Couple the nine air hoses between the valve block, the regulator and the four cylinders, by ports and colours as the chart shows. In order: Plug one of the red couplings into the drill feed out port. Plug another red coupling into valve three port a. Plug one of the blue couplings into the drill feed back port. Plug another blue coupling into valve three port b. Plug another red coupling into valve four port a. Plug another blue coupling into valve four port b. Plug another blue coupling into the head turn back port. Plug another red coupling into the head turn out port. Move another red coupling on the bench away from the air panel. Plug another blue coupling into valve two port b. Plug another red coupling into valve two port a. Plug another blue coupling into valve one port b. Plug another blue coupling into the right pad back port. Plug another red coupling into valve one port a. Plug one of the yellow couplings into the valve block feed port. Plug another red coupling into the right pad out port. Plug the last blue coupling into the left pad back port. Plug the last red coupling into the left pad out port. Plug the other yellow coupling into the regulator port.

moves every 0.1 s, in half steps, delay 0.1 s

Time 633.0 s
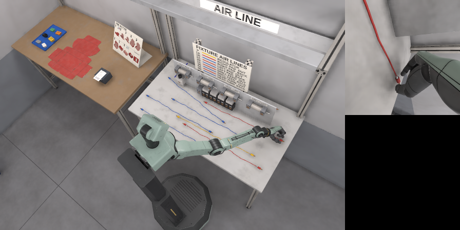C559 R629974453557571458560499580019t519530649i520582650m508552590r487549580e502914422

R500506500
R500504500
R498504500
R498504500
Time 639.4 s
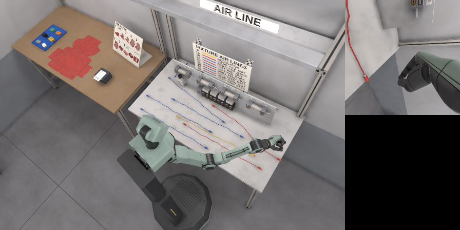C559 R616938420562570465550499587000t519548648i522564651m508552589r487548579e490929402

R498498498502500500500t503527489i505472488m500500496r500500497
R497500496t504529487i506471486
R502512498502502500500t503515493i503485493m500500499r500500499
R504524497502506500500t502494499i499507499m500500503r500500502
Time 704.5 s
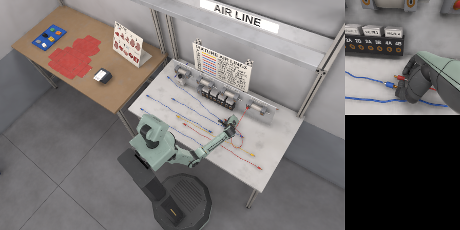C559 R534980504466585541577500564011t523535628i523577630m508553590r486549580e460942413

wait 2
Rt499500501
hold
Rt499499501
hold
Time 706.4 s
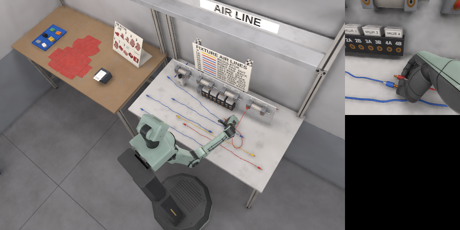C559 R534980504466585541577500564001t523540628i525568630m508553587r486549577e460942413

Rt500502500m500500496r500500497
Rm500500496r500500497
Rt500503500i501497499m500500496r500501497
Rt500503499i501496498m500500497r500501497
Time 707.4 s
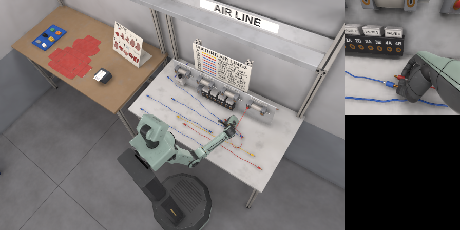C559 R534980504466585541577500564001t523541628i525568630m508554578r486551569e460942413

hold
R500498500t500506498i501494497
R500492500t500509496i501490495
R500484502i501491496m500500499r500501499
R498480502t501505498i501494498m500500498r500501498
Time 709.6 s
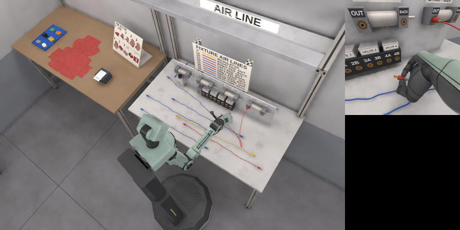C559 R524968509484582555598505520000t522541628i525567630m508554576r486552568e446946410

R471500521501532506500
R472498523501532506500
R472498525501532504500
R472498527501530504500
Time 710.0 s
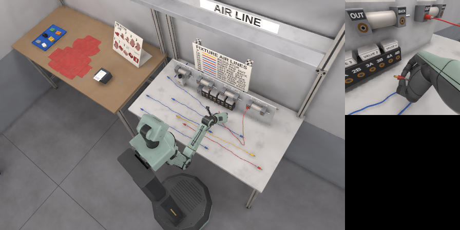C559 R519968515496581558599509495000t522541628i525567631m508554576r486552568e443946412

R472498527501530504500
R472498527501532506500
R474498527501532506500
R476498526501532504500
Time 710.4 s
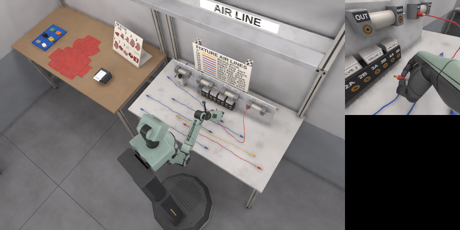C559 R513967521507580559595513471000t522541628i525567631m508554576r486552568e442945419

R480500526501530504500
R484500525501530506500
R488500524499532506500
R493500519499532504500
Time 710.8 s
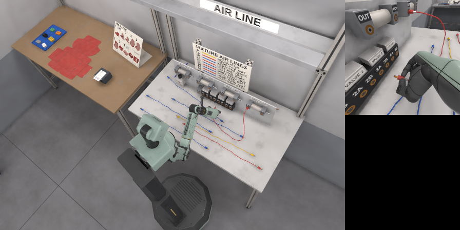C559 R510967526519580556585516449000t522541628i525567631m508554576r486552568e443942429

R501500520501528504500
R513500526501518504500t501509497i501491496m500501499
R522502531t501508497i501492496
R521504527t501507497i501493497
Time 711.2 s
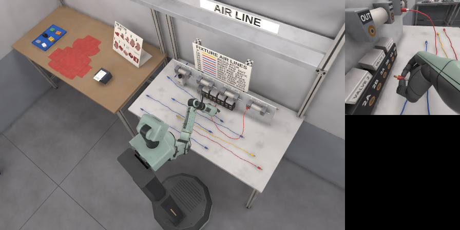C559 R513967532525581554576518437000t522541629i525567631m508554575r486552568e445937438

R516502520t501506497i501494497
Rt501505498i501495498
R500498502
hold
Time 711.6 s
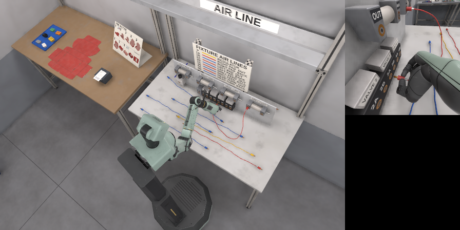C559 R515968534525581554576518438001t522541629i525567631m508554575r486552568e447936441

R500500500i501495497
hold
Rt501506498i501494497
R502502502
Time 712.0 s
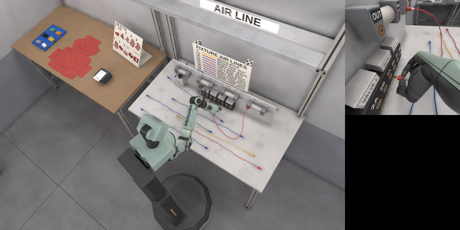C559 R515968535525581554576518438001t522541629i525567631m508554575r486552568e447936441

R505504505t502507497
R505502507
R505502507i501494496
R505500505
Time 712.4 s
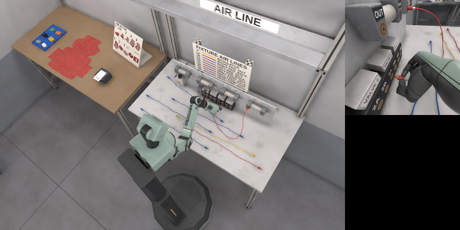C559 R516969536525581554576518438001t523541629i524567631m508554575r486552568e447935442

R505498505
hold
R503500504
R503500504
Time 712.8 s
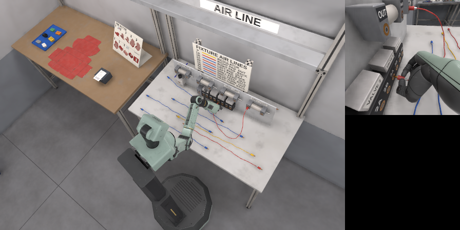C559 R517968537525581554576518438001t523541629i525567631m508554575r486552568e448934443

R503500504
R502500502
R503500504
R503500504
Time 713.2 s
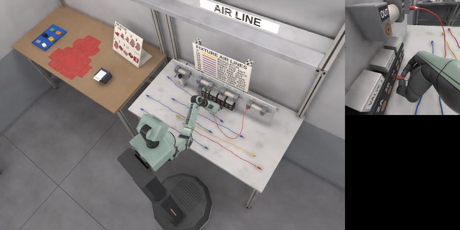C559 R517968538525581554576518438001t523541629i525567631m508554575r486552568e448934444

R503498504
R505498505t501508497i501493496
R505500505t502509496i502491495
R500500500t502511495i502490494
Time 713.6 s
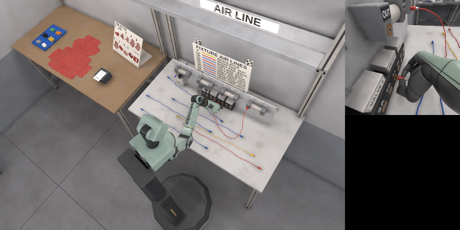C559 R517968538525581554576518438001t522541628i525567631m508554575r486552568e449934444

Ri502489494
hold
Rt501512495
hold
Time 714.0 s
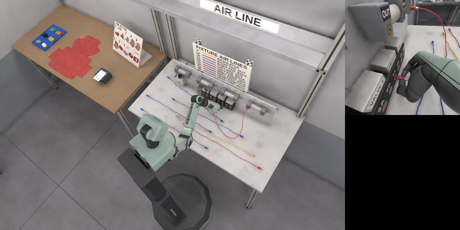C559 R517968538525581554576518438000t522541629i525567631m508554575r486552568e448934444

hold
Rt501511495
Ri502489494
hold
R502500502
R503500504
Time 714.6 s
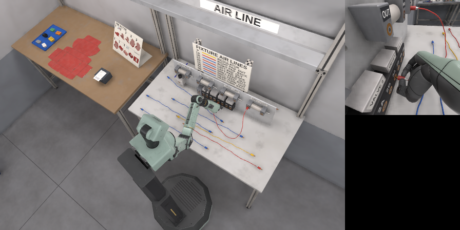C559 R517968538525581554576518438000t522542629i524567631m508554575r486552568e448934444

R505500505t502513494i503487493
R505500507t502516492i503485491
R505500507t503518490i503482489
R506500509t504520489i502480487
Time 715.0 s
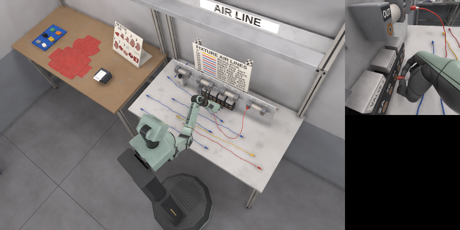C559 R518968538525581554576518438000t521542629i527568631m508554575r486552568e449933445

R506500509t505522487i503478485
R508500509t505524486i504477483
R508500509i505477484
R510500510t506523487
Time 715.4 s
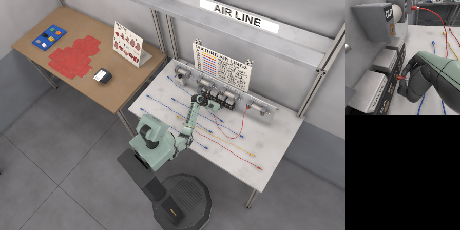C559 R518968539525581553576518438000t520542628i525568631m508554575r486552568e449933445

R510500512
R510500512
R513500514
R513500516500500500500
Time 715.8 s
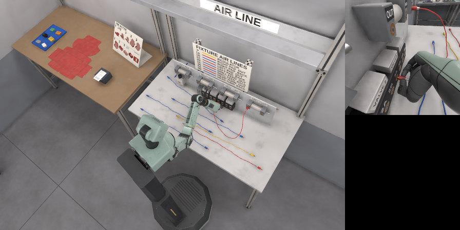C559 R518968539525581553576518438000t520542628i525568631m508554575r486552568e449932446

R513500516
R513500516
R515500518
R516502520
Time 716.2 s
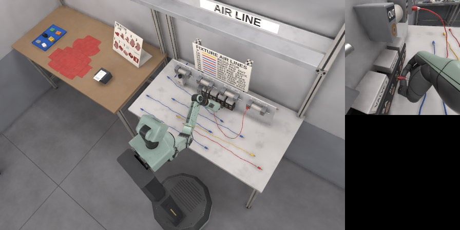C559 R518968540525581553576518437000t519542628i524568631m508554575r486552568e450932447

R503504504500500500500
hold
Rt506524487i505476484
hold
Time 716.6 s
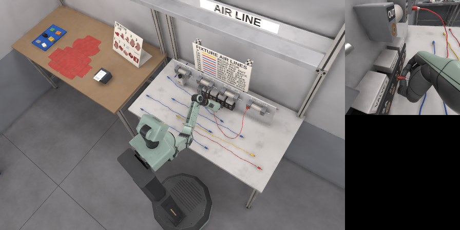C559 R518968540525581553576518437000t520542628i525568631m508554575r486552568e449932446

R507502505
hold
hold
hold
R505500505
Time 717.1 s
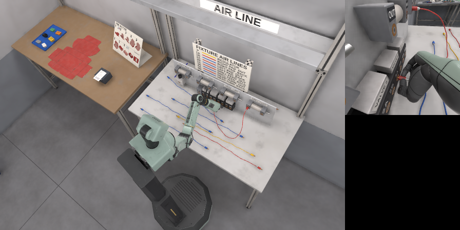C559 R518968540525581553576518437000t520542628i525567632m508554575r486552568e449932446

R507500507
hold
R510500508
R510500510
R510502512
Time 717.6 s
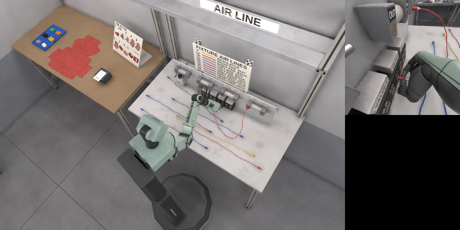C559 R518968540525581553576518437000t519542628i524567632m508554575r486552568e450932447

R513502514
R513502516
R513502518
R515502518
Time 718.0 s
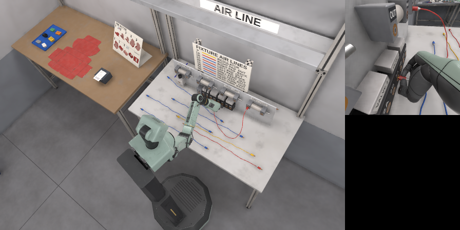C559 R519968540525581553576517437000t518543628i524568632m508554575r486552568e450932447

R516502520
R516500522
R518500523
hold
hold
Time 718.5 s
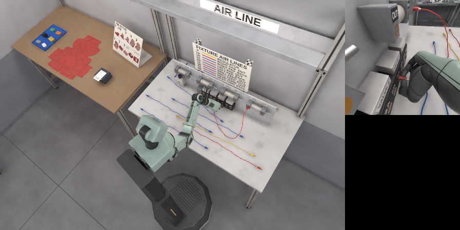C559 R519968541525581553576517437000t517543627i524568632m508554575r486552568e450931448

hold
hold
R510502510
R505502505
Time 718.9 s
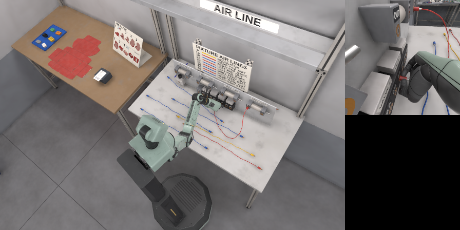C559 R519968541525581553576518437000t517543628i524568632m508554575r486552568e450931448

R502502502
R499502496
R499502496
hold
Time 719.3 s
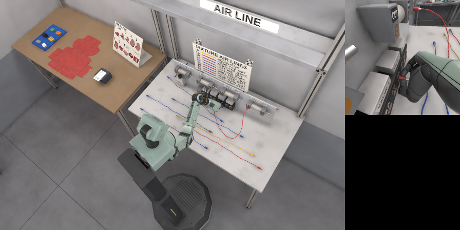C559 R519968540525581553576518437000t519542628i525567632m508554575r486552568e450932447

hold
R499502496
R497502496
hold
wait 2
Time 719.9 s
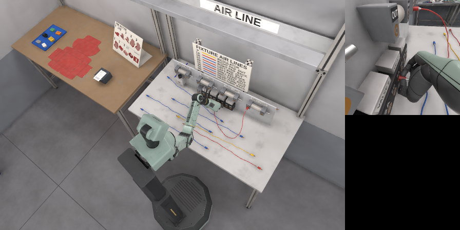C559 R519968540525581553576518437000t520542628i525567632m508554575r486552568e450932447

Rt502513494i502487493
R500500498t499500500i500499500
Rt500499500i500501500
hold
Rt501500500i500501500
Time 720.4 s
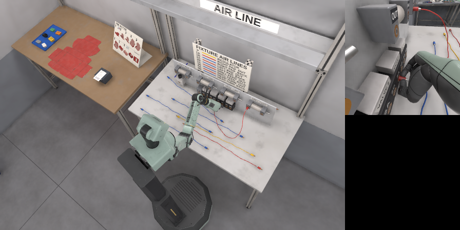C559 R519968540525581553576518437002t519540629i524568632m508554575r486552568e450932447

Rt500499500i500501500
R500502500t500495499i500505499m500500501r500500501
Rt501491500i499511498m500499506r500498505
Rt503489500i499511498m500497509r500497508
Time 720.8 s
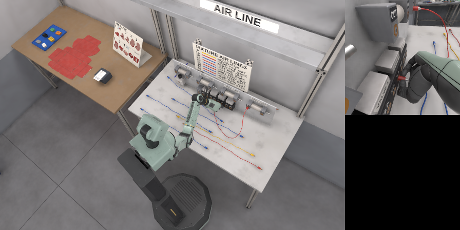C559 R519968540525581553576518437009t520536628i524574631m508554577r486551569e450932447

Rt502495500i499506499m500498509r500497508
Rt501501500m500500507r500499506
Ri500499500m500501505r500500504
Rt500503500
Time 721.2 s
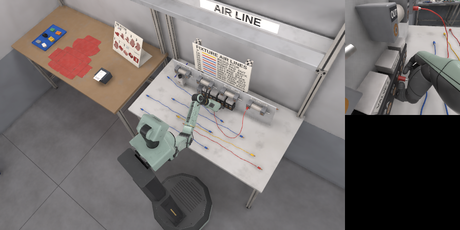C559 R519968540525581553576518437015t522532629i523580630m508553588r486548578e450932447

hold
Rt501499500m500500501r500500501
R500494498
R499486494t501503499i501497499m500500499r500500499
R498476488t500501500i500499500m499500500r500500501
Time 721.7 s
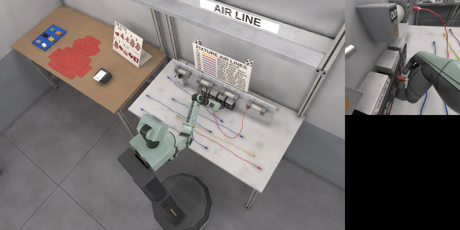C559 R519967540525581553576518437015t522532629i523579630m508553589r486548580e450932446

R497468484500498500500t500502500i500498500r501500500
R497464480494490499500t500507498i500494498m500500497r500500497
R496466478487480498500t500501500i500499500m500500501r500500499
R496470476486472498500t500499501i500502501r500500501
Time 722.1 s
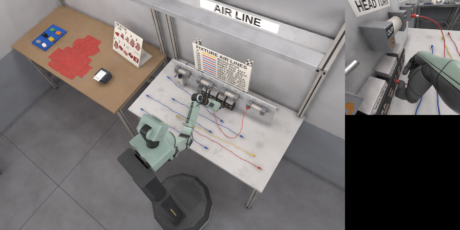C559 R518960536522583552579515441007t523538627i524575629m508553587r487548578e449934444

R494474475484470499500
R493476473482470499500
R494476475483472497500
R494480475483472497500
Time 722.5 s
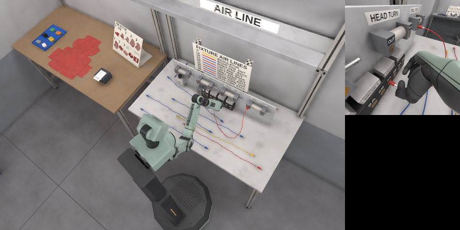C559 R516954530512589545591508459011t523535629i524578630m508553590r487548580e449936439

R494482477484472499500
R494484477484472499500
R494486477482472499500
R496490478482472499500
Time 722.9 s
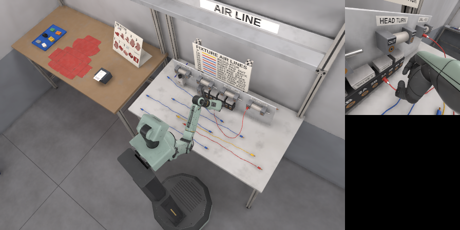C559 R514951524505594534598502480011t523535629i524578630m508553590r487548580e450937437

R499492482484470499500
R501494484483472497500
R504496485481476495500
R504500485477478494500
